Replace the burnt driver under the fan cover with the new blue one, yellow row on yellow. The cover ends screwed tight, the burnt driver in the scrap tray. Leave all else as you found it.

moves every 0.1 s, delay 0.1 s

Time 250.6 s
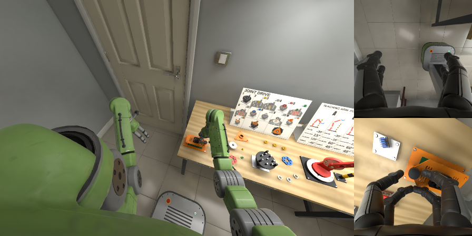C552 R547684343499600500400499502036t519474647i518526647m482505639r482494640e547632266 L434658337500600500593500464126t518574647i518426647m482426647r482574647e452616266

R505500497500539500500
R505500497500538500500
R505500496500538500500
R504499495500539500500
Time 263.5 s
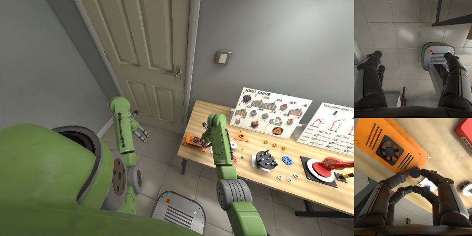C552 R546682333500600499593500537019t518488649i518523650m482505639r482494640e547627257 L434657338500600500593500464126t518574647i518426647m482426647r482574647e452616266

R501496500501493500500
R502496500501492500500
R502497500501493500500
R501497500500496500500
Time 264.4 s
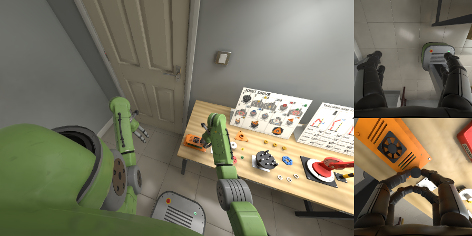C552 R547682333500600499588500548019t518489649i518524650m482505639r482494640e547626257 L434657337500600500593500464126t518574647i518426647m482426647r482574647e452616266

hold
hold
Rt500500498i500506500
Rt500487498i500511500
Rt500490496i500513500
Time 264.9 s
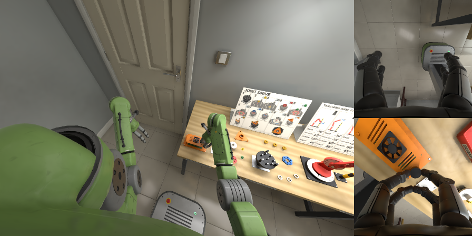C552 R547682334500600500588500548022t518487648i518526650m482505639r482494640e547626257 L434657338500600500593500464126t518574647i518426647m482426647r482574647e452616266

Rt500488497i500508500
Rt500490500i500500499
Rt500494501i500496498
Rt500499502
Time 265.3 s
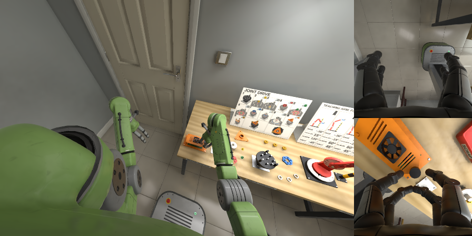C552 R547682334500600500588500547046t518472646i518534649m482505639r482494640e547626257 L434657338500600500593500464126t518574647i518426647m482426647r482574647e452616266

R500500499t500502501i500498498
Rt500502500
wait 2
R498500498501516500500
R496500498501532500500
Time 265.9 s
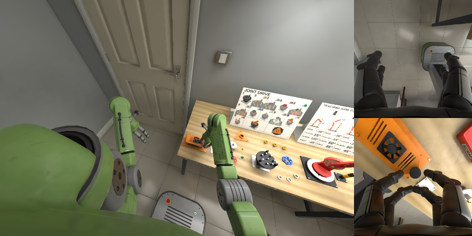C552 R547682334500600500589500545041t518474647i518531647m482505639r482494640e547626257 L434657338500600500593500464126t518574647i518426647m482426647r482574647e452616266

R496500499500539500500
R496500500500539500500
R496500501500539500500
R496501501500539501500
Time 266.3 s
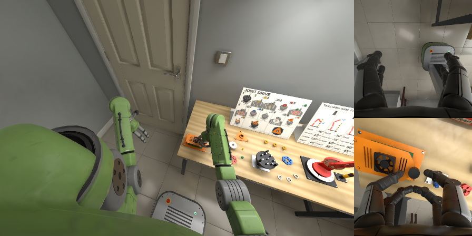C552 R545683334500600500599500489041t518474647i518531647m482505639r482494640e546628257 L434657338500600500593500464126t518574647i518426647m482426647r482574647e452616266

R496499502500539500500
R495499501500539500500
R495499502500539500500
R495499503500539500500
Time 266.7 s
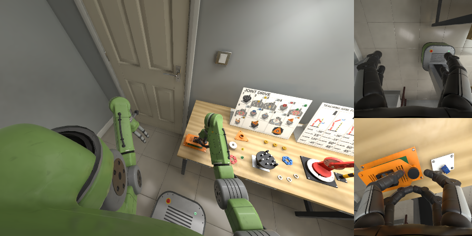C552 R543683335500600500577500436041t518474647i518531647m482505639r482494640e545630258 L434657338500600500593500464126t518574647i518426647m482426647r482574647e452616266

R496499504500539500500
R498499505500539500500
R499500505500539500500
R500500504500539500500
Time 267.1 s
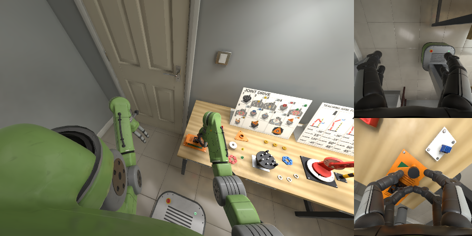C552 R541683337500600500528500404041t518474647i518531647m482505639r482494640e545630261 L434657338500600500593500464126t518574647i518426647m482426647r482574647e452616266

R501499505500539500500
R501499505500539500500
R502498505500539500500
R503498505500539500500
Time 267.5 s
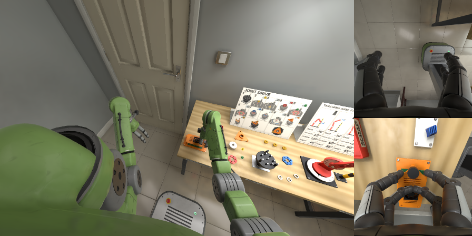C552 R541683340500600499471499404041t518474647i518531647m482505639r482494640e545630263 L434657338500600500593500464126t518574647i518426647m482426647r482574647e452616266

R504499504500540500500
R504499503500540500500
R505500502500539500500
R505500502501539500500
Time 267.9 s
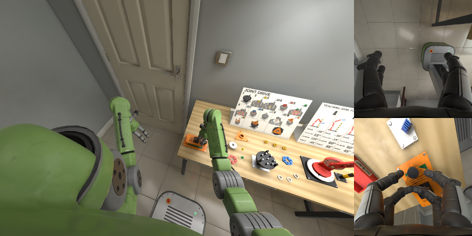C552 R543683342499600499422499437041t518474647i518531647m482505639r482494640e545630266 L434657337500600500593500464126t518574647i518426647m482426647r482574647e452616266

R506500500501539500500
R506499500500539500500
R507499499500539500500
R507499499500539500500
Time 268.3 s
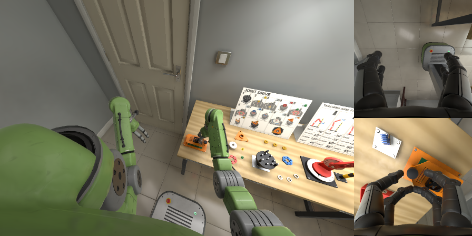C552 R545683343500600500400500491041t518474647i518531647m482505639r482494640e546631266 L434657337500600500593500464126t518574647i518426647m482426647r482574647e452616266

R507500498500539500500
R506499498500539500500
R506499496500539500500
R505499496500539500500
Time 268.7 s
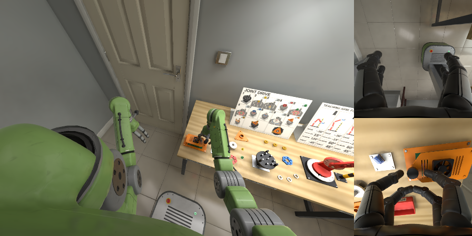C552 R548683342500600500412500548041t518474647i518531647m482505639r482494640e547632266 L434657337500600500593500464126t518574647i518426647m482426647r482574647e452616266

R504500495500539500500
R504500494500539500500
R504500494500539500500
R503500494500539501500
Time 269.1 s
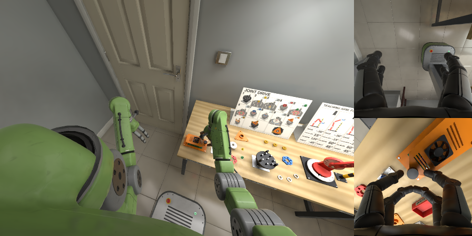C552 R550683341500600500453500588041t518474647i518531647m482505639r482494640e548634264 L434657337500600500593500464126t518574647i518426647m482426647r482574647e452616266

R502499493500539501500
R501499493500539500500
R500499493500539500500
R499500493499539500500
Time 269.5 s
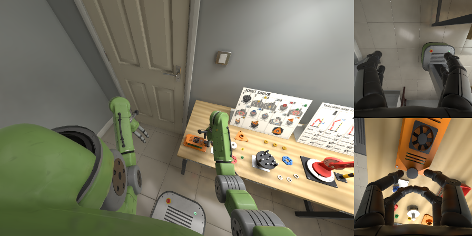C552 R551683338500600501510499599041t518474647i518531647m482505639r482494640e548635262 L434657337500600500593500464126t518574647i518426647m482426647r482574647e452616266

R498500493499539500500
R497500494500537500500
R498500495500523500500
R500499498500508500500
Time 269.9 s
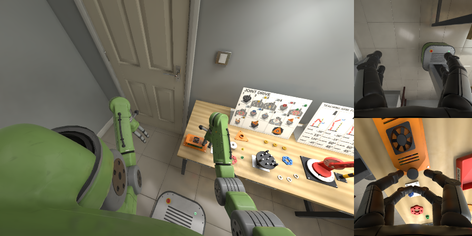C552 R550683336500600500561500580041t518474647i518531647m482505639r482494640e548637260 L434657337500600500593500464126t518574647i518426647m482426647r482574647e452616266

R500499499
hold
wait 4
Rt500515500i500491501
Ri500489500
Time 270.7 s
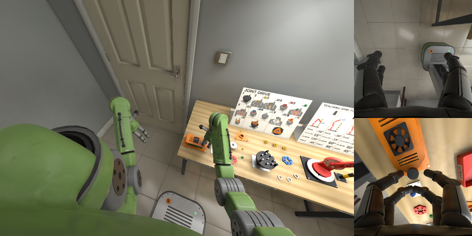C552 R549683336500600500563500578041t518474647i518531647m482505639r482494640e548637260 L434657338500600500593500464126t518574647i518426647m482426647r482574647e452616266

Ri500489500
Rt500510499i500488499
R501500499t500514497i500488498
Rt500518495i500487498
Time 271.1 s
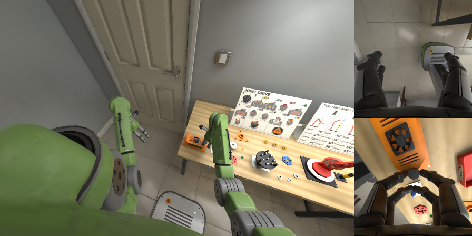C552 R549683336499600500563500578021t518484648i518521648m482505639r482494640e548637260 L434657338500600500593500464126t518574647i518426647m482426647r482574647e452616266

Rt500521492i500487497
Rt500522489
Rt500523487
Rt500522487
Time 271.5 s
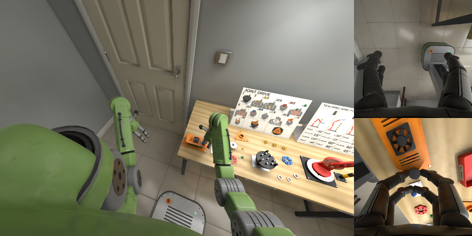C552 R549683335499600500562500578019t518487648i518522649m482505639r482494640e548637261 L434657338500600500593500464126t518574647i518426647m482426647r482574647e452616267

R503500501t500521486i500485496
hold
R503500501500499500500
R503499502500493500500
R504498504500486500500
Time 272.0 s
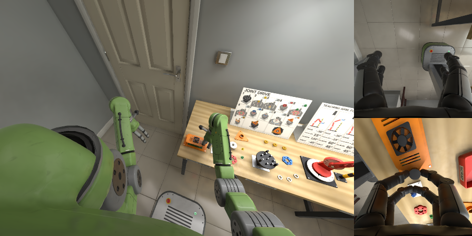C552 R549683335499600500561501580019t519487646i518522649m482505639r482494640e548637260 L434657338500600500593500464126t518574647i518426647m482426647r482574647e452616267

R504497504501482500500
R504497504501481500500
R503497504500481500500
R503497505500481500500
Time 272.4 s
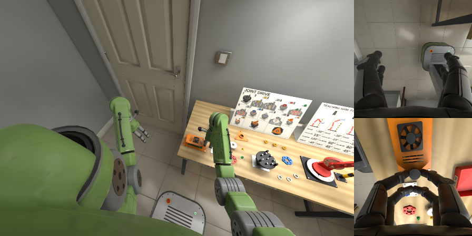C552 R550683336499600500537500593019t519487646i518522649m482505639r482494640e548637261 L434657338500600500593500464126t518574647i518426647m482426647r482574647e452616267

R503497505501481500500
R503497505501481500500
R503497505500481500500
R502497505500481500500
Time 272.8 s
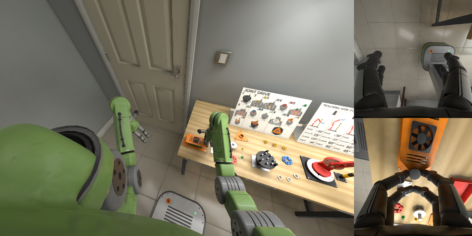C552 R550683337499600500510500600019t519487646i518522649m482505639r482494640e548636262 L434657338500600500593500464126t518574647i518426647m482426647r482574647e452616267

R501497505501481500500
R501497505501481500500
R500497506501481500500
R499497506500481500500
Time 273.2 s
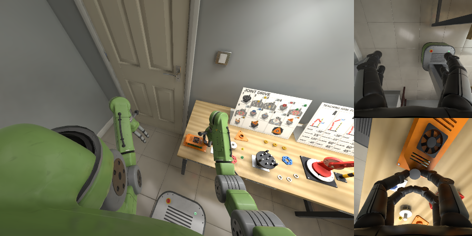C552 R550683339499600500481500598019t519487646i518522649m482505639r482494640e548635263 L434657338500600500593500464126t518574647i518426647m482426647r482574647e452616267

R499496506500481500500
R499496505501481500500
R499496505501481500500
R498497505501481500500
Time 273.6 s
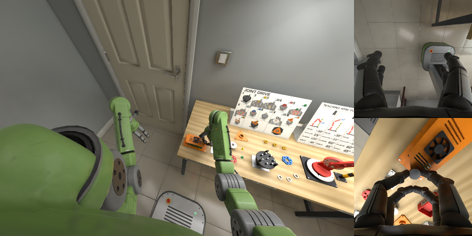C552 R550683340499600500454500589019t519487646i518522649m482505639r482494640e548634264 L434657338500600500593500464126t518574647i518426647m482426647r482574647e452616266

R497497505500481500500
R497497504500480500500
R497497504501480500500
R496497504501481500500
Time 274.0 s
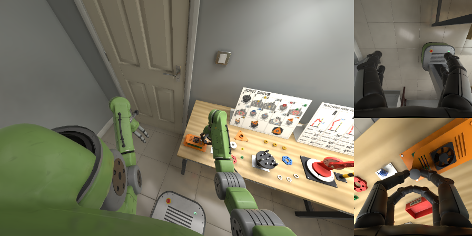C552 R549683341500600500430500572019t519487646i518522649m482505639r482494640e547633265 L434657338500600500593500464126t518574647i518426647m482426647r482574647e451616266

R496497504500481500500
R495497503500481500500
R495497503500481500500
R495497502500481500500
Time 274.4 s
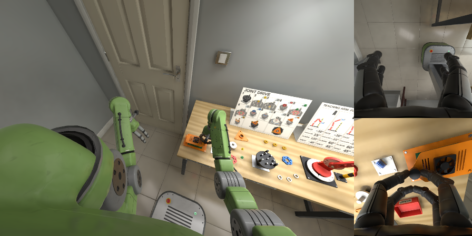C552 R549683342500600500413500549019t519487646i518522649m482505639r482494640e547632266 L433657338500600500593500464126t518574647i518426647m482426647r482574647e451616266

R494497502501481500500
R494497501501481500500
R494497501500481500500
R494497501500481500500
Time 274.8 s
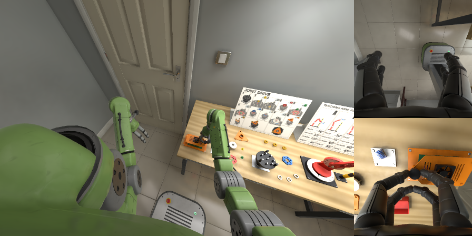C552 R547683342500600500403500522019t519487646i518522649m482505639r482494640e546632266 L433657337500600500593500464126t518574647i518426647m482426647r482574647e451616266

R494497500500481501500
R494497500500480501500
R494497500500480500500
R494497500500481500500
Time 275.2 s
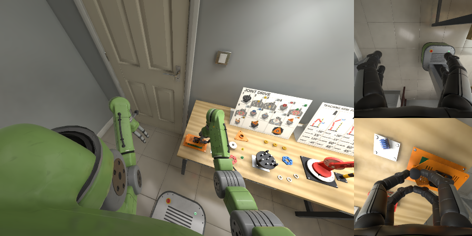C552 R546683343499600500400499493019t519487645i518522649m482505639r482494640e546631266 L433657337500600500593500464126t518574647i518426647m482426647r482574647e451616266

R494497499500481500500
R494497499500481500500
R494497498500481500500
R494496497500481500500
